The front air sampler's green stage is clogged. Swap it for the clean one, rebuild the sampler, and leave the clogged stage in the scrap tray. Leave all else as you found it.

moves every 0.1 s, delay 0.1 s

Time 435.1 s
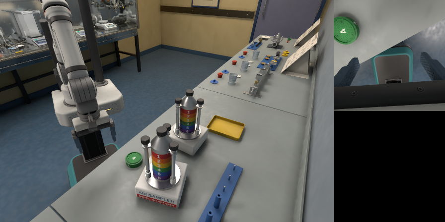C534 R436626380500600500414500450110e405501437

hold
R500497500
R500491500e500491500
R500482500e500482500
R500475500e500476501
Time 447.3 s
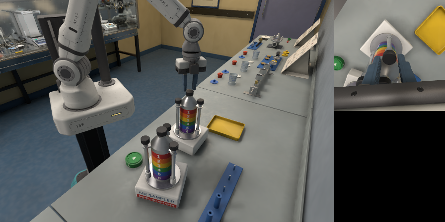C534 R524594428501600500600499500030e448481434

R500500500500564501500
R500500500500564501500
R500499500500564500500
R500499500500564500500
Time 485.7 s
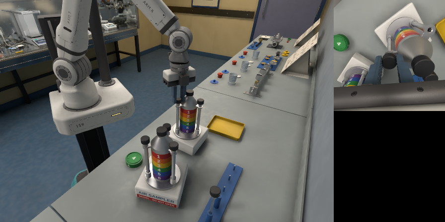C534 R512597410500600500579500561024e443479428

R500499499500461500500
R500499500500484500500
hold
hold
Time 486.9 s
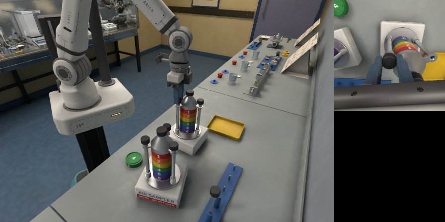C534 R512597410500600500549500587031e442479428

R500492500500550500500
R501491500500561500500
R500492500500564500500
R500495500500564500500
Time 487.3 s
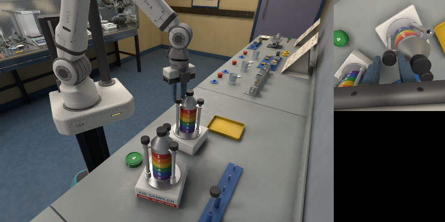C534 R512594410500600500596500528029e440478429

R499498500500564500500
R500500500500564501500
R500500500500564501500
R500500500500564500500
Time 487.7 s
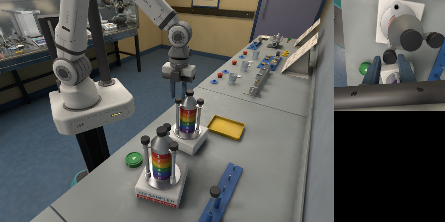C534 R512593410500600500582500443029e440478429

R500500500500564500500
R500500501500564500500
R500500500500564501500
R500500500500564501500
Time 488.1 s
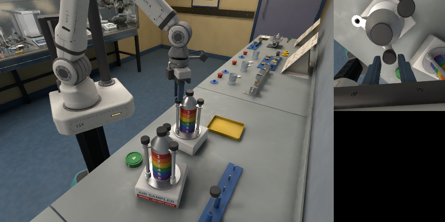C534 R512593411500600500507500400029e440478429

R500500500500564500500
R500500500500564500500
R500500500500564500500
R500500500500564500500
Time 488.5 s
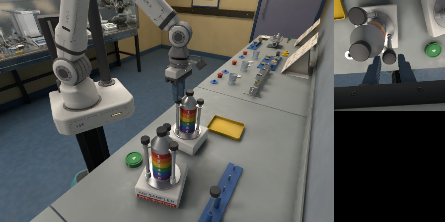C534 R512593410500600500426500432029e440478429

R500500500500564500500
R500499500500564500500
R500499500500564500500
R500500500500564500500
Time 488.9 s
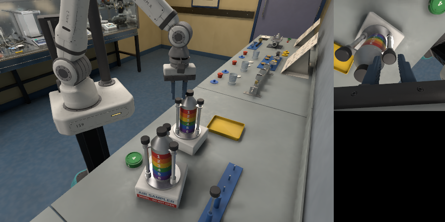C534 R512593410500600500401500515029e440478429

R500501501500564500500
R500503500500564500500
R500505500500564500500
R500508500500564500500
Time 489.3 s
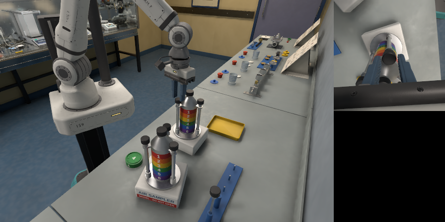C534 R512594410500600500450500587029e441479429

R500508500500560500500
R500506500500539500500
R500502500500516500500
hold
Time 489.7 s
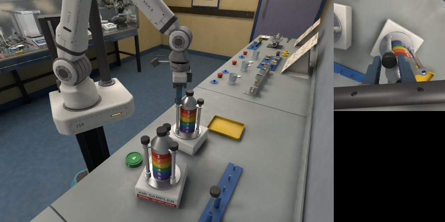C534 R512597410500600500505500600029e442479428

hold
R500500500500496500492
R500500500500489500500
R500500500500469500500
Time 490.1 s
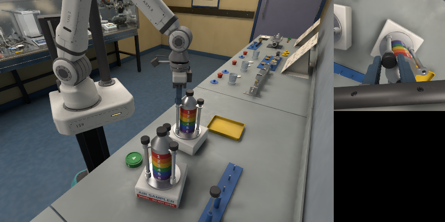C534 R512597410500600500499500600025e442479428

R500500500500449500500
R500500500500438500500
R500500500500437500495
R500500500500436500500
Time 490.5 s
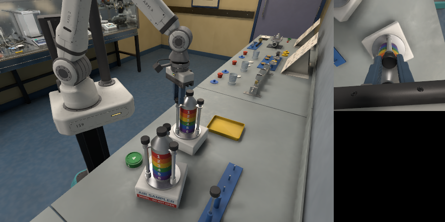C534 R512597410500600500429500570025e442479428

R500500500500436500500
R500500500500436500500
R500500500500436500500
R500500500501436500500
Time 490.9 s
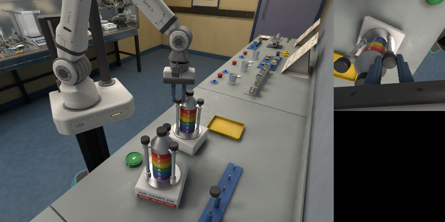C534 R512597410500600499401500489025e442479428

R500500500501436500500
R500500500500436500500
R500500500500436499500
R500500500500436499500
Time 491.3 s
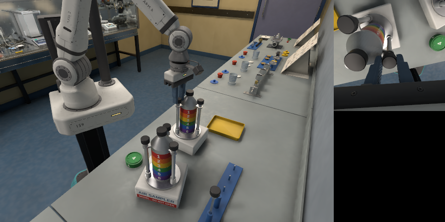C534 R512597410500600500447500415025e442479428

R500500500500436500500
R500500500500436500500
R500500500500436500500
R500500500500436500500
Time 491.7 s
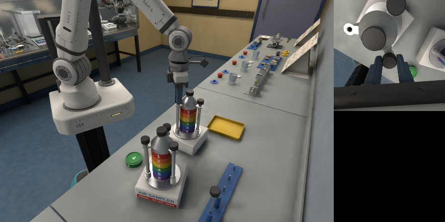C534 R512597410500600500532500405025e442479428

R500500501500436500500
R500500501500436500500
R500500501500436500500
R500500501500436500500
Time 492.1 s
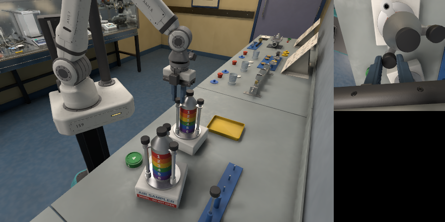C534 R512597410500600500594500466025e442479428

R500500501500436500500
R500500501500436500500
R500500501500436500500
R500500501500435500500
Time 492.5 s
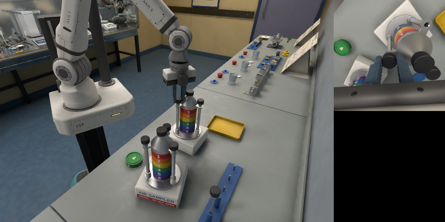C534 R512597410500600500586500552025e442479428

R500500501500439500500
R500500501500461500500
R500500501500484500500
hold
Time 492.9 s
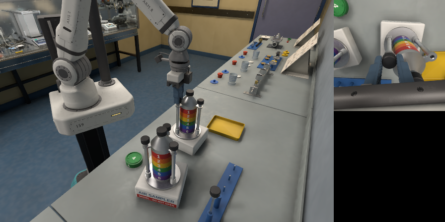C534 R512597410500600500543500590025e442479428

hold
R500500501500504500515
R500499501500512500505
R500496501500532500500
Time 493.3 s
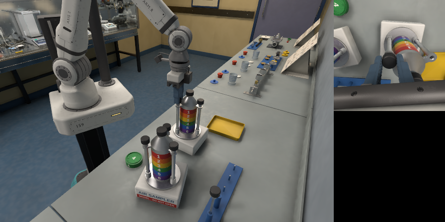C534 R512597411500600500549500587032e442479428

R500492500500551500500
R500491499500561500500
R500492500500564500500
R500496500500564500500
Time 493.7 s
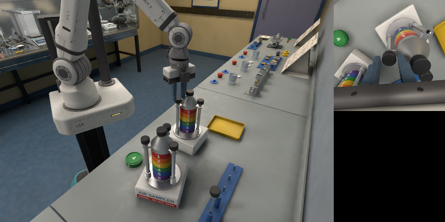C534 R512594411500600500596500528030e440478429

R500498500500564500500
R500500500500564500500
R500500500500564500500
R499500500500564501500
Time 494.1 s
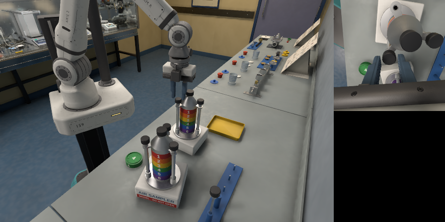C534 R512593411501600500582499443030e440478429

R499500500501564501500
R500500500500564500500
R500500500500564500500
R500500500500564500500
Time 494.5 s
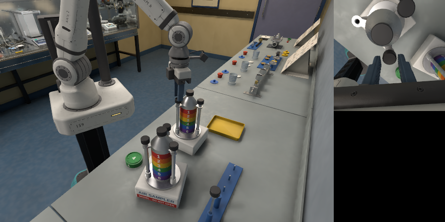C534 R512593411500600500507500400030e440478429

R500500500500564500500
R500500500500564500500
R500500500500564500500
R500499500500564500500
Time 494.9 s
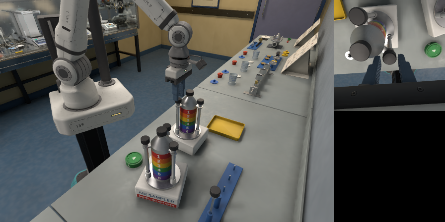C534 R512593411500600500426500432030e440478429

R500500500500564500500
R500500500500564500500
R500500500500564500500
R500499500500564500500
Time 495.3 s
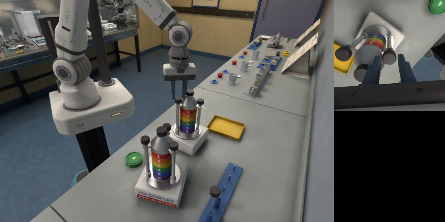C534 R512593410500600500401500515030e440478429

R500500500500564500500
R500503500500564500500
R500506500500564500500
R500508500500564500500
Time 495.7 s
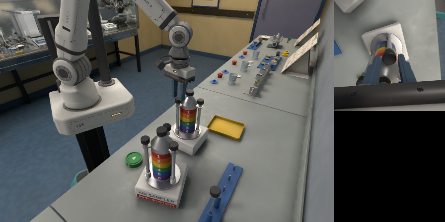C534 R512594410500600500450500587030e441479429

R500508501500560500500
R500506500500539500500
R500502500500516500500
hold
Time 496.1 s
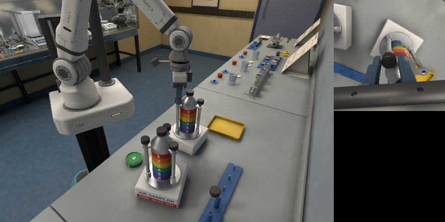C534 R512597410500600500505500600030e442479428

hold
hold
R500500500500496500492
R500500500500489500500
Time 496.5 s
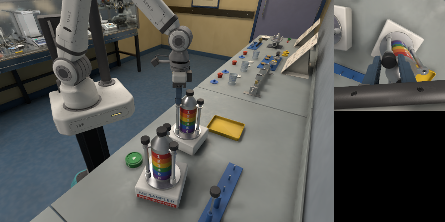C534 R512597411500600500503500600027e442479428

R500500500500469500500
R500500501500449500494
R500500501500438500500
R500500501500437500500
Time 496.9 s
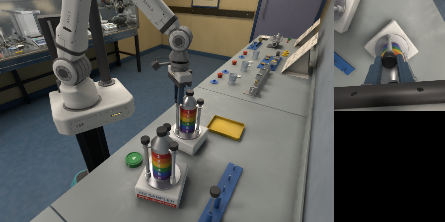C534 R512597410500600500446500584025e442479428

R500500501501436500500
R500500501501436500500
R500500501501436500500
R500500501500436500500
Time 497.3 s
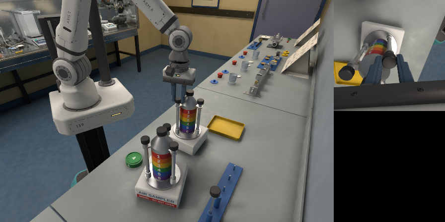C534 R512597410500600500401500511025e442479428

R500500501501436500500
R500500501501436500500
R500500501500436500500
R500500500500436500500
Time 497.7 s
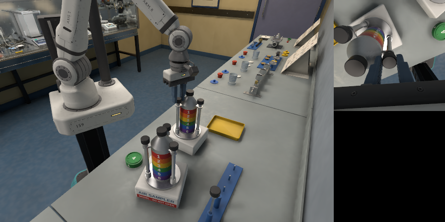C534 R512597410500600500429500429025e442479428

R500500501500436500500
R500500501501436500500
R500500501501436500500
R500500501501436500500
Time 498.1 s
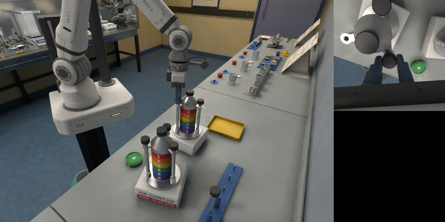C534 R512596410500600500511500401025e442479428

R500500501501436500500
R500500501501436500500
R500500501501436500500
R500500501501436500500
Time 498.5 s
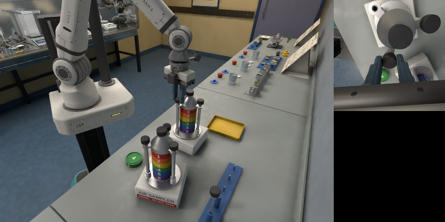C534 R512596410500600500584500446025e442479428

R500500501501436500500
R500500501501436500500
R500500501500436500500
R500500501500436500500
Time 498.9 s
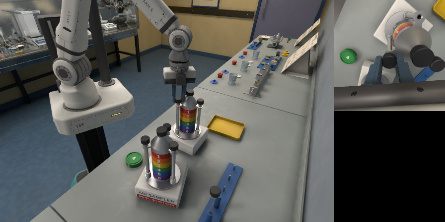C534 R512596410500600500595500532025e442479428

R500500501500436500500
R500500501501440500500
R500500501501461500500
R500500501501484500500
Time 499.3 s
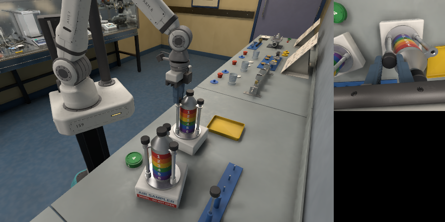C534 R512596410500600500546500589025e442479428

hold
hold
R500500501500504500514
R500500501500511500505
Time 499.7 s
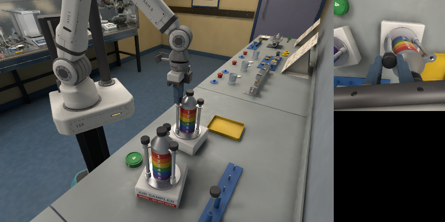C534 R512596410500600500544500590027e442479428

R500496500500531500500
R500492500501551500500
R500490500500562500500
R500492500500564500500
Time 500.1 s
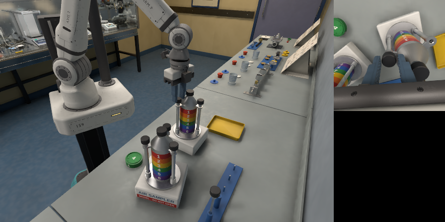C534 R512594411500600500587500549030e441479429

R500496500500564500500
R500499500500564500500
R499500500500564501500
R500500500500564501500
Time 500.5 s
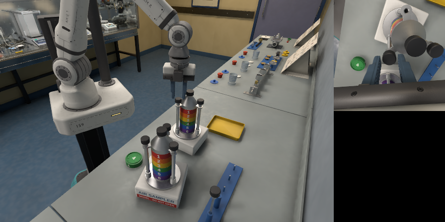C534 R512593411500600500593500462030e440478429

R500500500500564500500
R500500500500564500500
R499500500500564500500
R500500500500564501500
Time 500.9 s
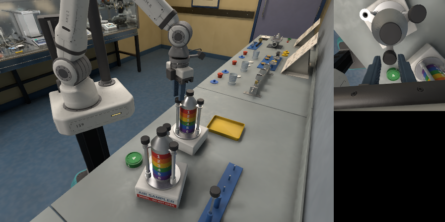C534 R512593411500600500529500404030e440478429

R500500500500564501500
R500500500500564500500
R500500500500564500500
R500499500500564500500
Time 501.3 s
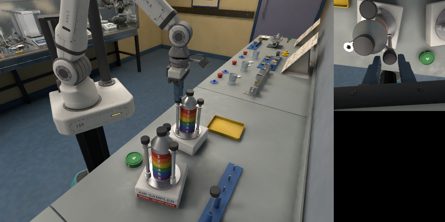C534 R512593411500600500443500418030e440478429

R500500500500564500500
R500500500500564500500
R500500500500564500500
R500499500500564500500
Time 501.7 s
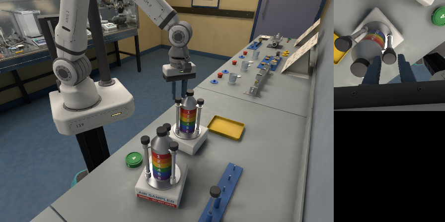C534 R512593411500600500400500493030e440478429

R500500500500564500500
R499500500500564500500
R500503500500564500500
R500505500500564500500
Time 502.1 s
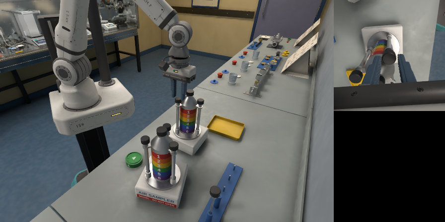C534 R512593411500600500432500573030e440478429

R500508500500564500500
R500508500500560500500
R500506500500539500500
R500502500500516500500
